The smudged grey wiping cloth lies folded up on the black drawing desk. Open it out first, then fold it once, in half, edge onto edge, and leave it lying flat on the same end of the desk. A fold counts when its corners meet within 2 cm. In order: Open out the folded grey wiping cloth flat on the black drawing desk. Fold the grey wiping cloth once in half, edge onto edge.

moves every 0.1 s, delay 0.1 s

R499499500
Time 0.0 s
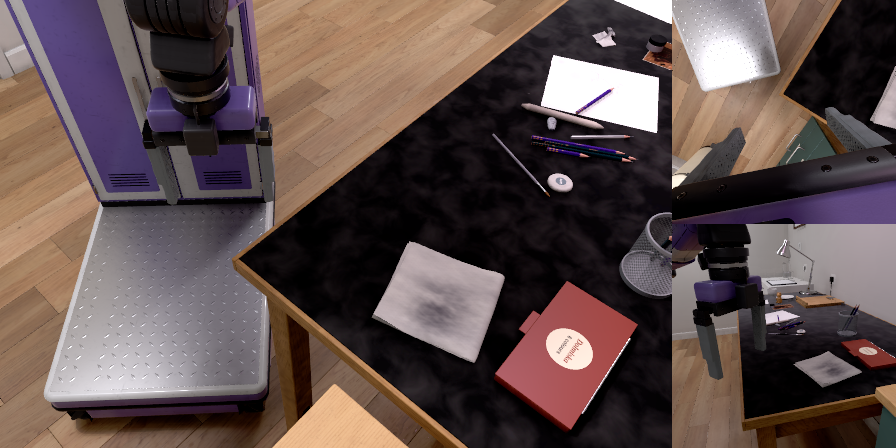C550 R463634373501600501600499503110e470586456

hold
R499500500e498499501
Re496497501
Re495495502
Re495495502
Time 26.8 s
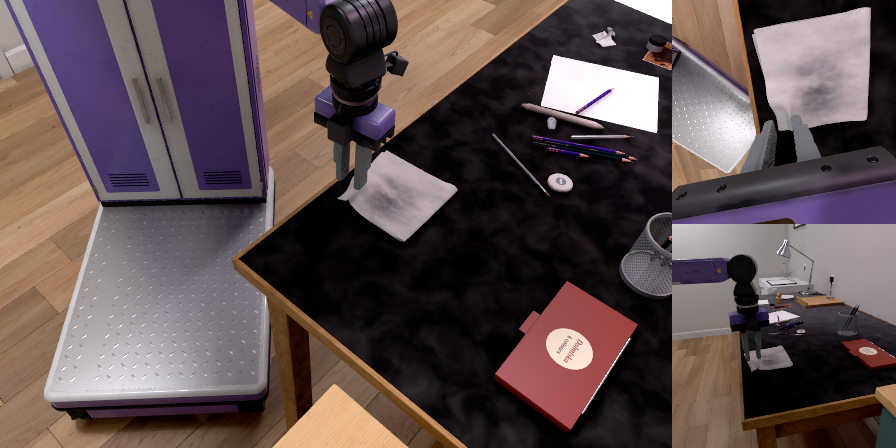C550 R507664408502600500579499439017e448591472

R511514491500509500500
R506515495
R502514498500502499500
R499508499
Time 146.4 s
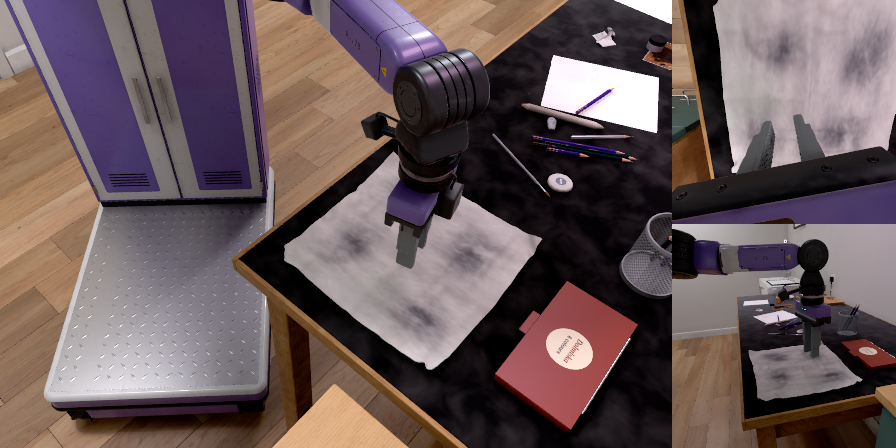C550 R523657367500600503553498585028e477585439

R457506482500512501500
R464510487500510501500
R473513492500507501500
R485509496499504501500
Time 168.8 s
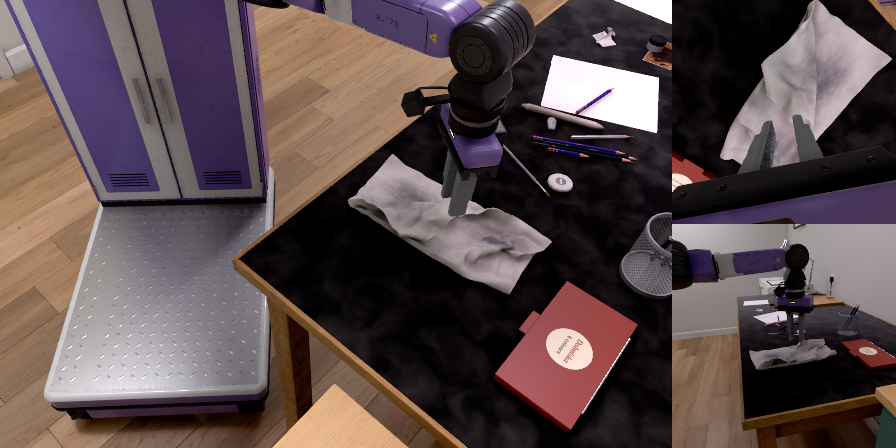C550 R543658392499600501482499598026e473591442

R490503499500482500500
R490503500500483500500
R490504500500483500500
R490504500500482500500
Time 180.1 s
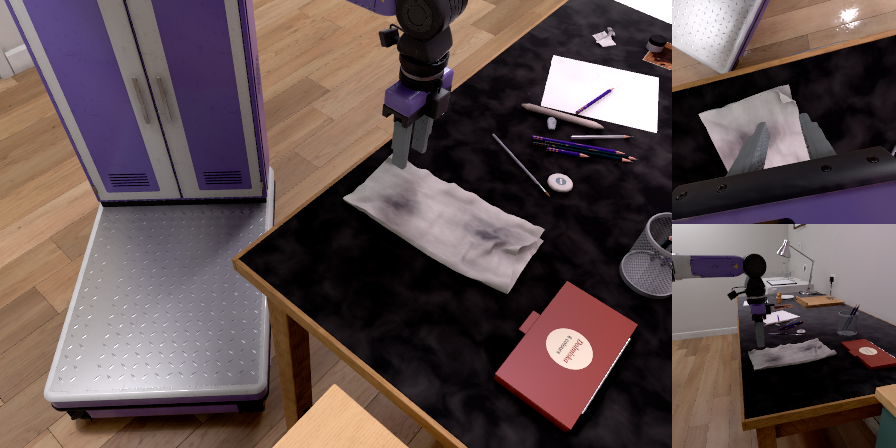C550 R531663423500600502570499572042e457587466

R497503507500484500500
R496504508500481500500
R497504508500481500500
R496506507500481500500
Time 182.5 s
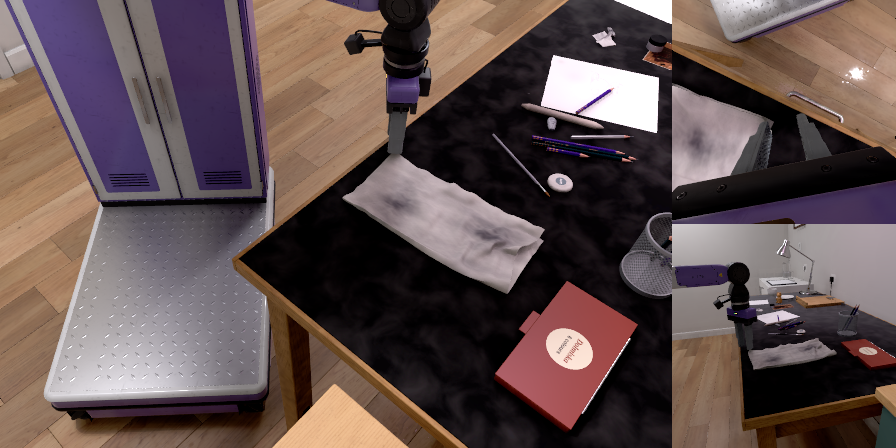C550 R527669438499600502507499600036e447594470

R507487486500513500500
R508491482500513500500
R507494481500511500500
R504496488500506500500
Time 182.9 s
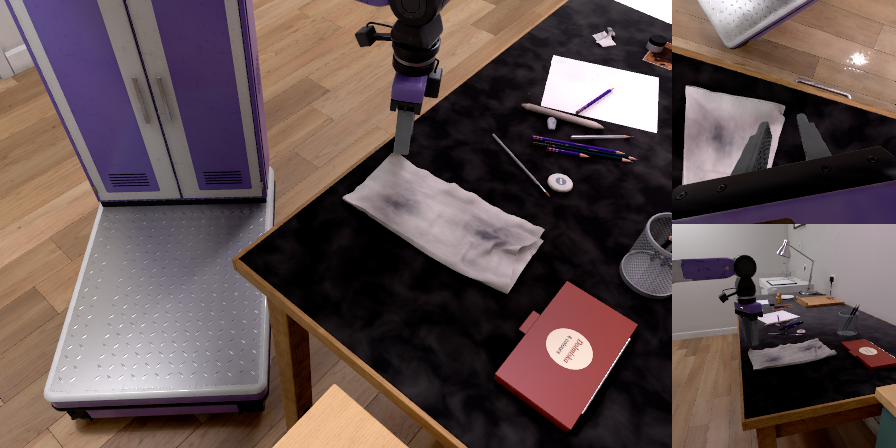C550 R529664432500600502524498597036e451590469

R501498496
hold
hold
hold
R496505505500495500494
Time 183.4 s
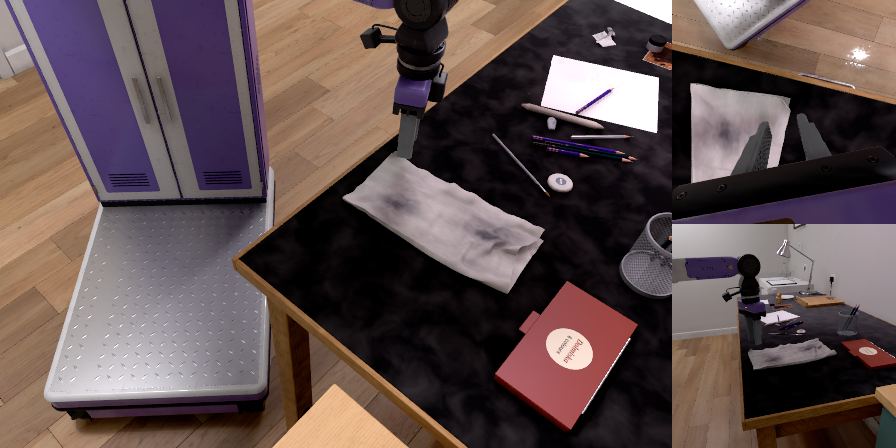C550 R531663429500600502529498596036e453590467

R494512510500490500500
R492514511500487500500
R491513510500486500500
R492510509500489500500
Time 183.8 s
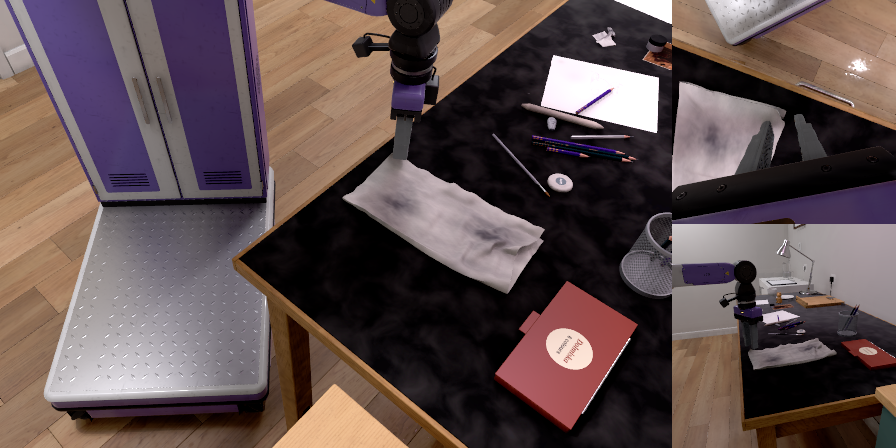C550 R528668433499600502514499599030e451593468

R495505510500492500500
R497502510
R498502509500498500500
R498502509
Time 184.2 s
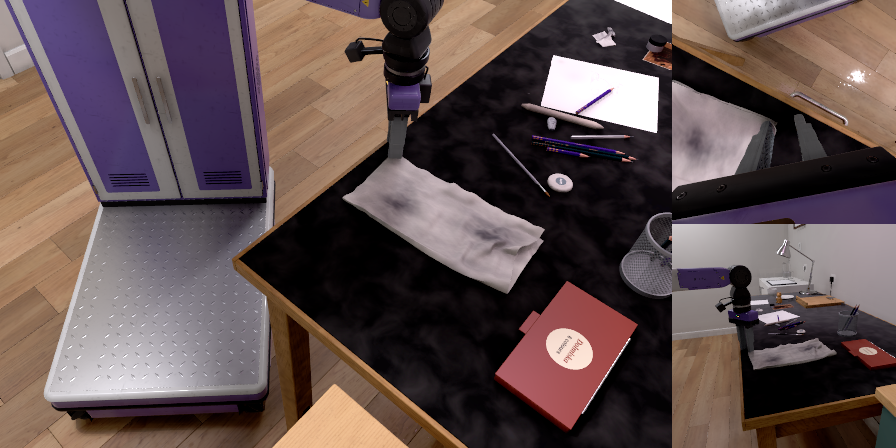C550 R527671437499600501504499600030e447595469

R498502508
R499501505
R499500501
hold
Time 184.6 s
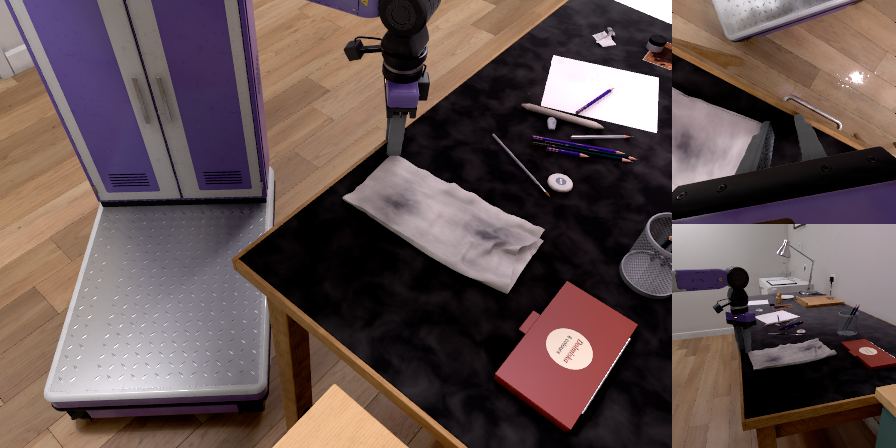C550 R526672440499600501503499600030e446595470

hold
hold
R499499500
R499500500
hold
R499501500
hold
R499500500
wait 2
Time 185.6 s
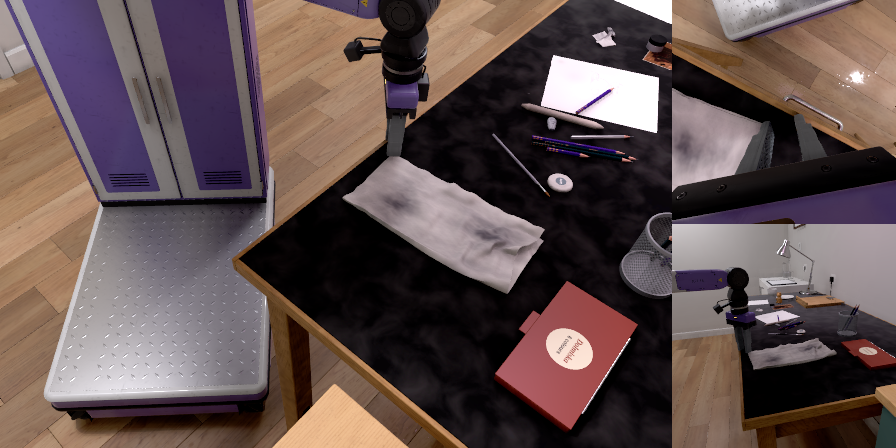C550 R526673440499600501503499600030e446596470

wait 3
R499493500
R500487499
R502482496500503499500
R506479492500506499500
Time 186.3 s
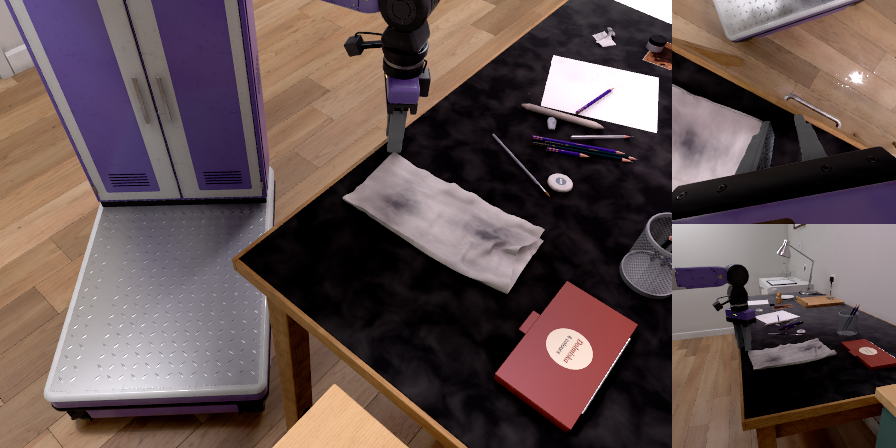C550 R526669440499600501504499600030e446595470

R512480487501508500500
R516486481501509500500
R520491476500510500500
R521493476500508500500
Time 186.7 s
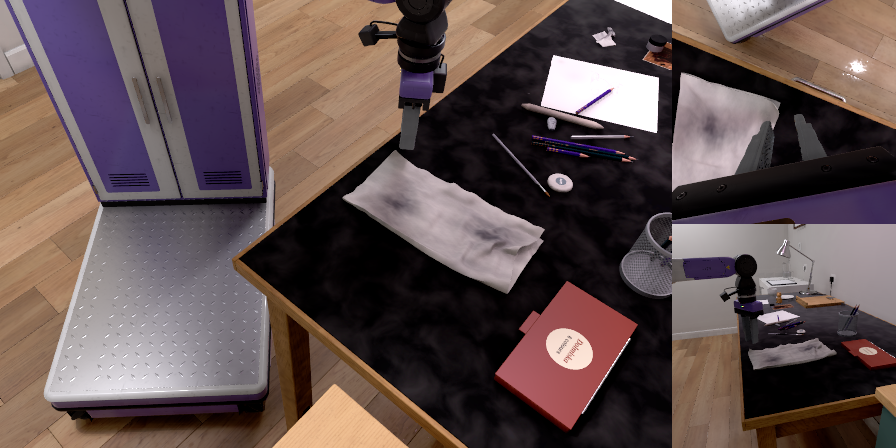C550 R532663433499600502517498599030e452590468

R513495484500505500500
R504497494
hold
R499499500
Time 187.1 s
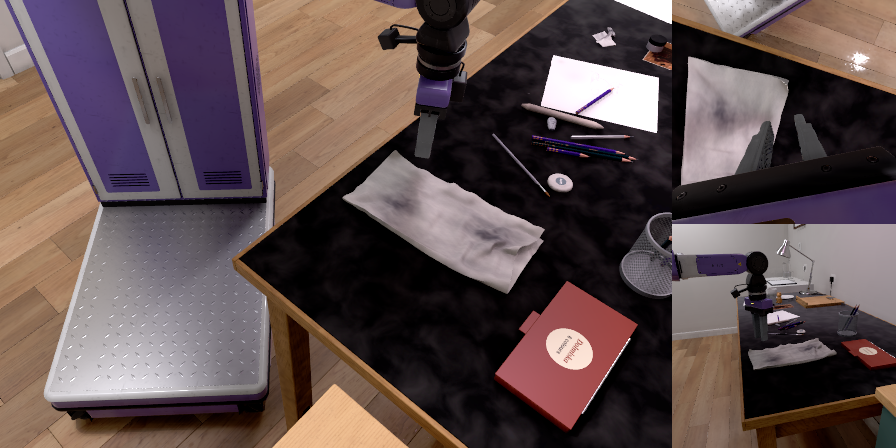C550 R537661427499600502523498597030e459588463

hold
hold
R499499501
hold
hold
R499499500
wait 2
R491501502500497500476
R483504504500493500500
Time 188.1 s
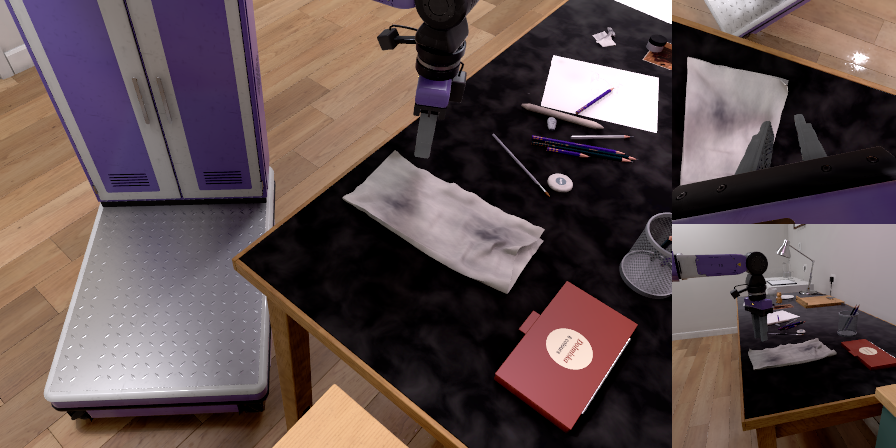C550 R537661427499600502523498597030e459588463

R481506505500491500500
R482507506500491500500
R485510507500494500500
R488512506
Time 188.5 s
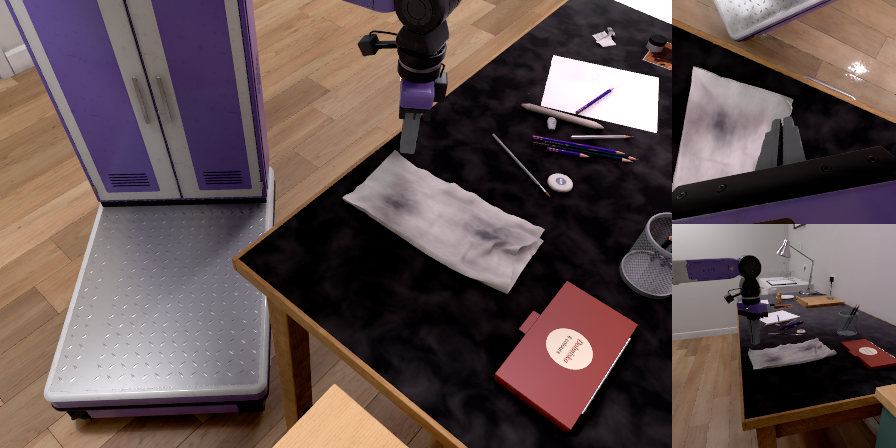C550 R530664430499600502511498599002e453592467

R492511506
R497509505
R499508504
R499508503
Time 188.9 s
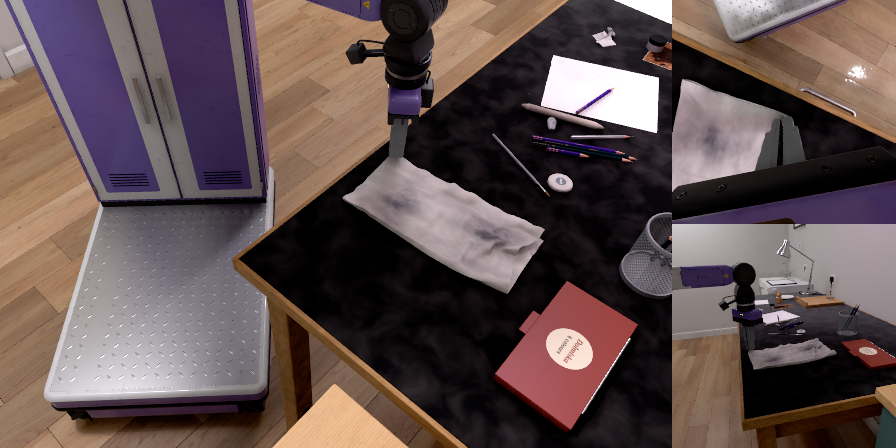C550 R527670433499600502509498600002e449595468

hold
hold
hold
hold
hold
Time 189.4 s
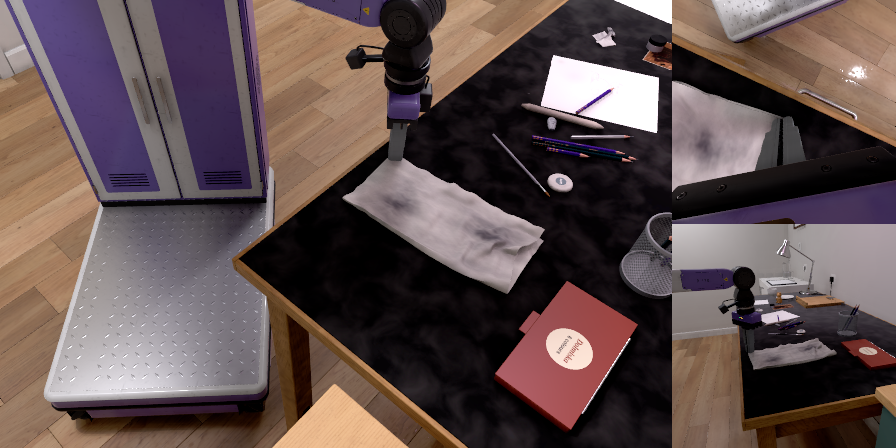C550 R527672433499600502509498600002e449595468

R500498499
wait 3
R499499500
R499500500
R499501500
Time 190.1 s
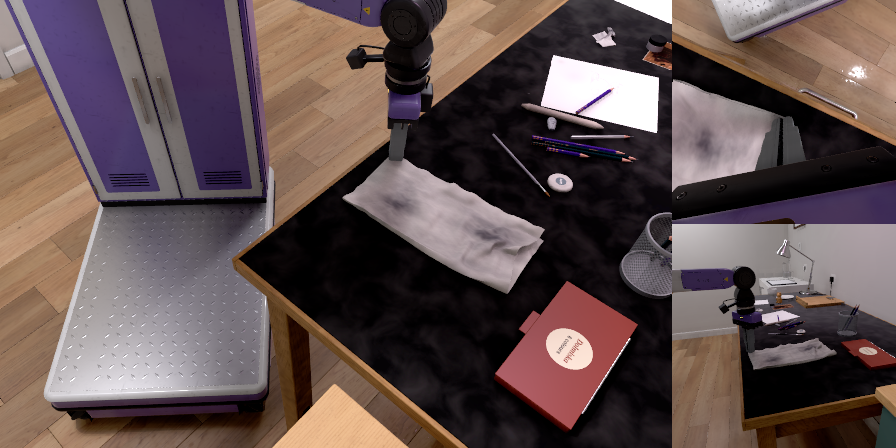C550 R527672433499600502509498600002e449595468

R499501500
R499501500
R499501500
R499501500
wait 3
R500494500
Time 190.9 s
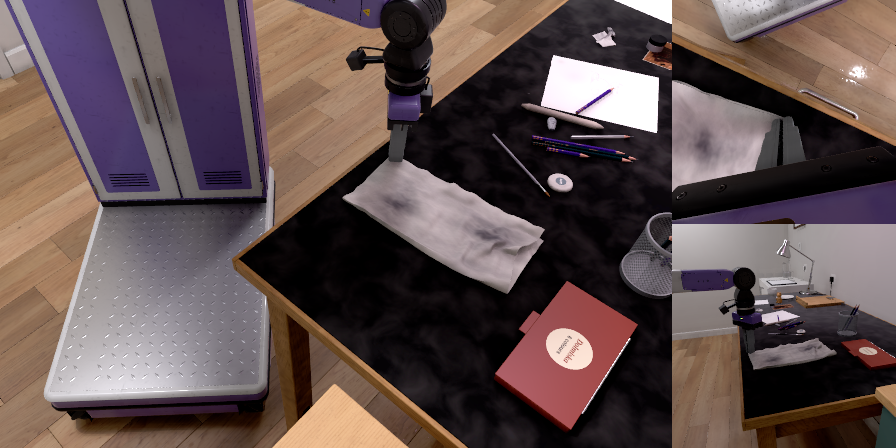C550 R527672433499600502509498600002e449596468

R500489499
R501484498500501500500
R503481496500503500500
R510480494500506500500
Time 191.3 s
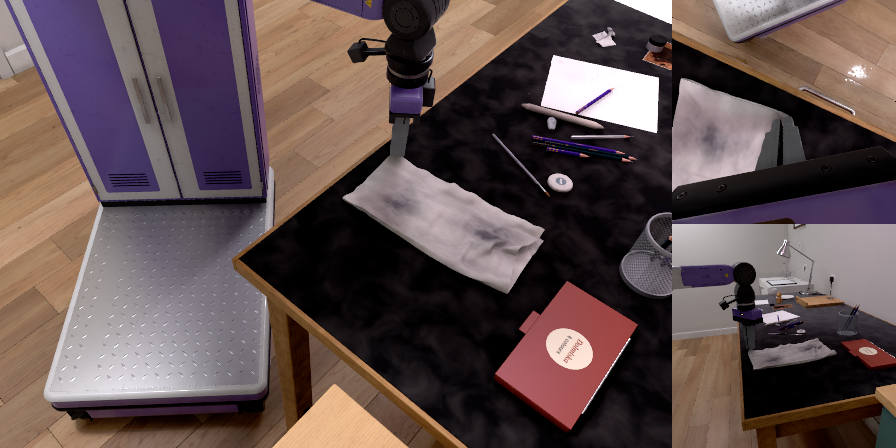C550 R528668432499600502510498599002e450594468

R516482490500509500500
R522486487500510500500
R524488487500509500500
R515493491
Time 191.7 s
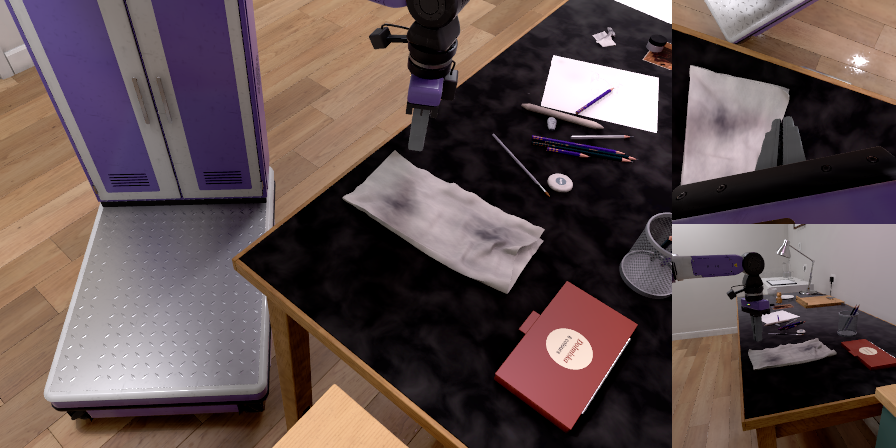C550 R534662429499600502521498598002e457589465

R505496497500501499500
hold
hold
hold
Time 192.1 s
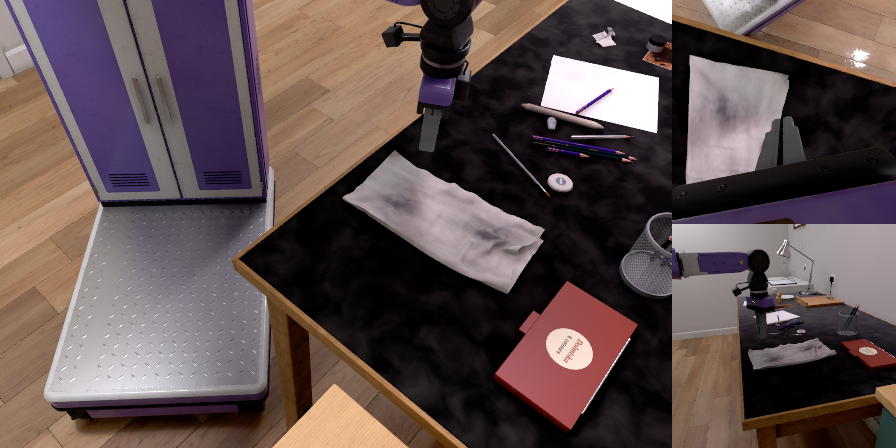C550 R538660426499600502526498597002e460587462

hold
R507497491500500500540
R516494482500499500540
R521494476500499500540
R524495475500499500540
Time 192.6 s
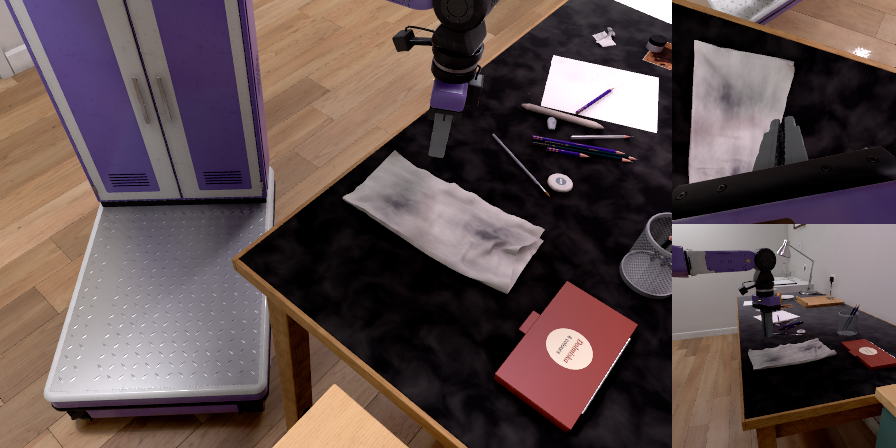C550 R543659421499600502525498597017e464586458

R527495471500499500522
R529495467500498499500
R531496462500498496500
R532497461500498494500
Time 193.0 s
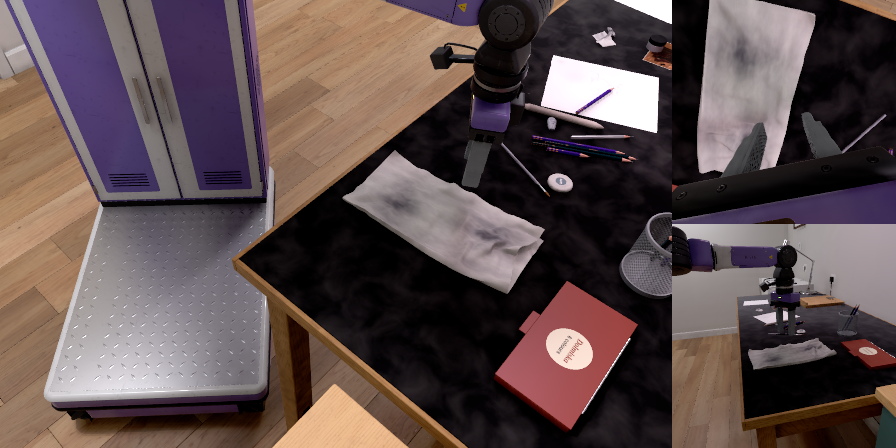C550 R555657407499600502523499597050e475582444

R532500465500498493500
R531502470500498492500
R527504474499499493500
R521505477499499494500
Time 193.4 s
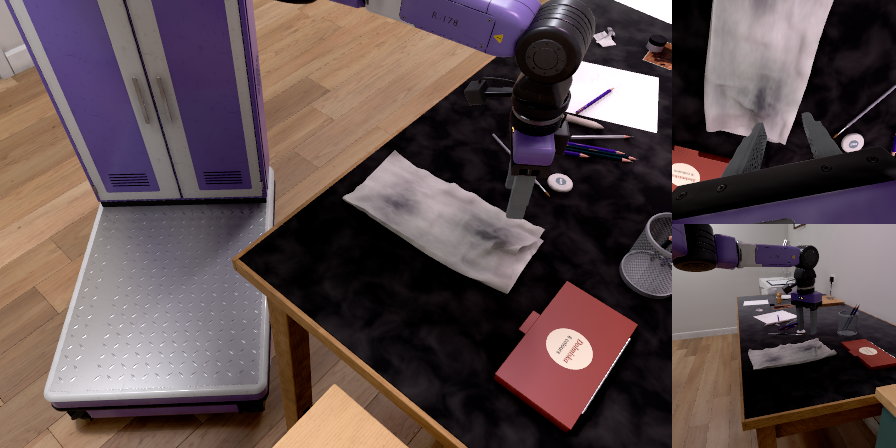C550 R569658392508600501520497598050e483580427

R512503486500499496500
hold
hold
R499499501500500499500
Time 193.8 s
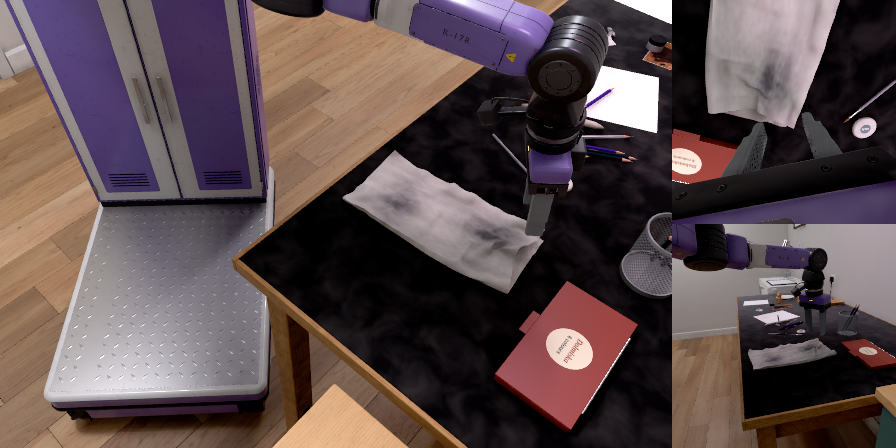C550 R574660387512599501519497598050e485580419

hold
hold
R494500494500502502460
R488502487500504504460
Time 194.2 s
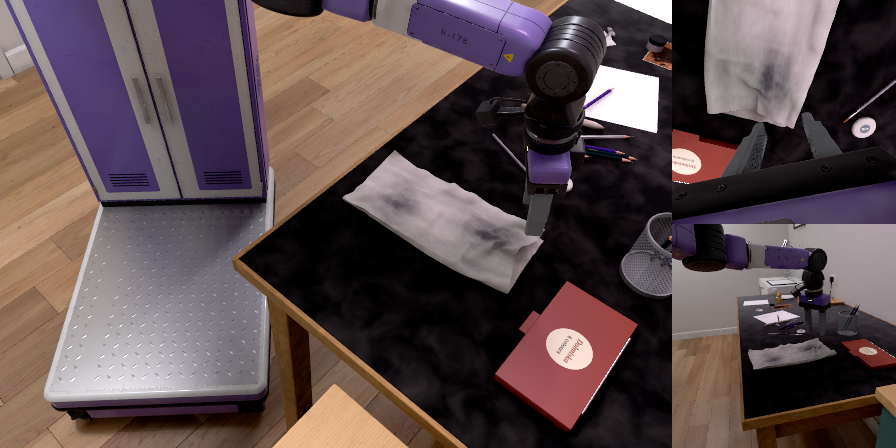C550 R573660387513599501519497598050e485580420

R484504481501505506460
R482506479501505507500
R481510479501504506500
R481514482500502505500
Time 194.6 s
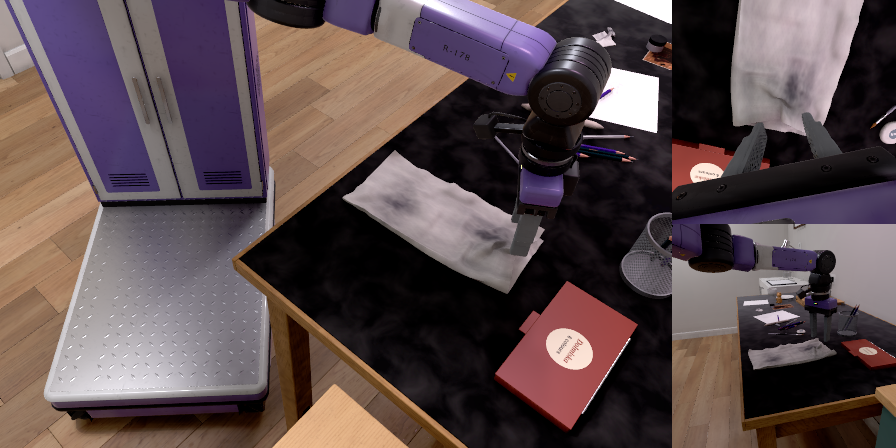C550 R566663379504600502526498596044e486581415

R485515487500501503474
R491516493
R496514497
R499510500500500499500
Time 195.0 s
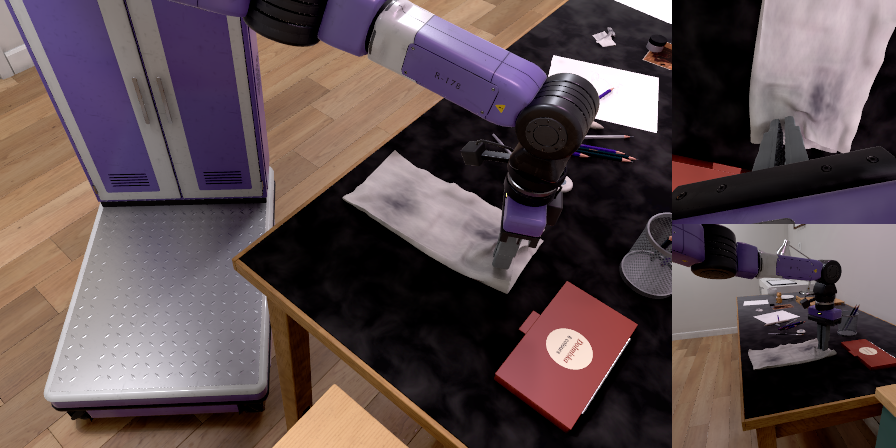C550 R561670374500600502528498596006e485584411

R499504501
hold
R499499501
hold
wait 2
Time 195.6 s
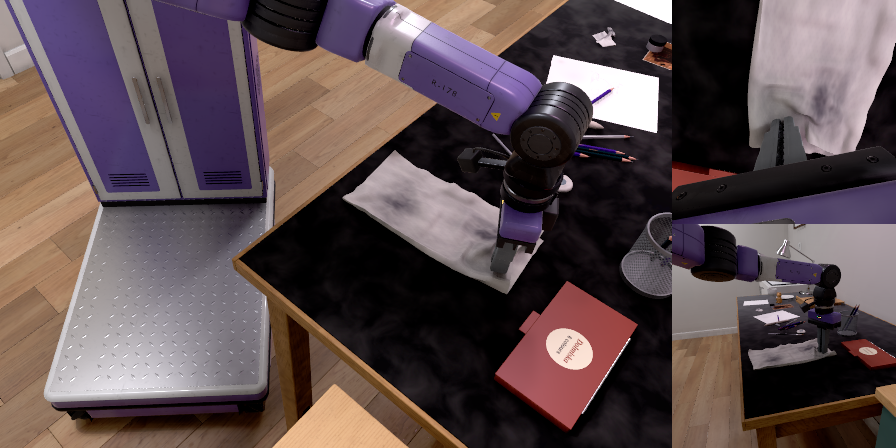C550 R561673374501600502528498596004e485586411

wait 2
R499500500
hold
R499499499
R498500496
R497500493
R496499491
R497499492
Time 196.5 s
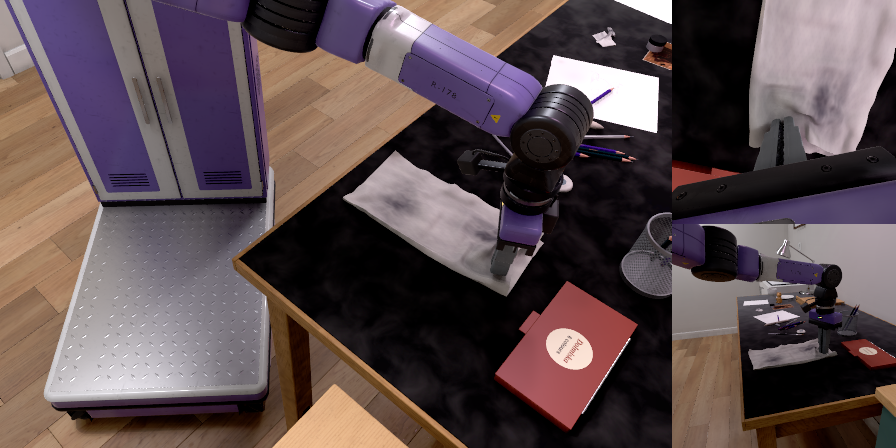C550 R561673373501600502528498596004e485586410

R498500495
hold
hold
R498497498
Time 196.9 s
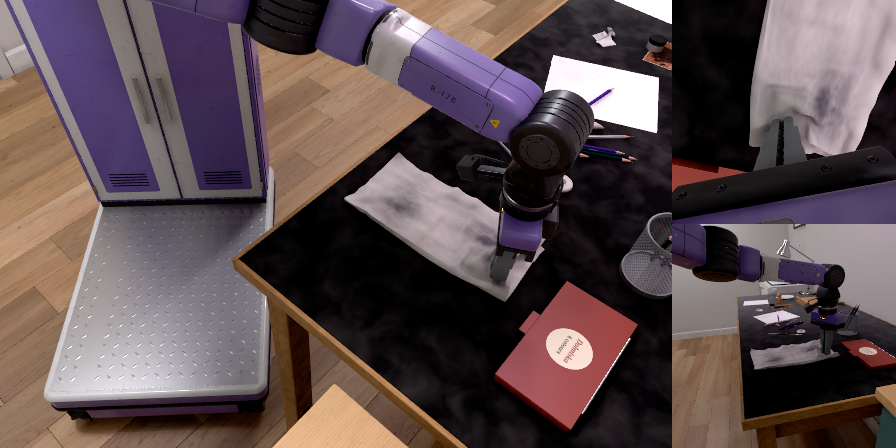C550 R560673371501600502528498596004e485586410

R498495496
R498496494
R497497491
R496498490
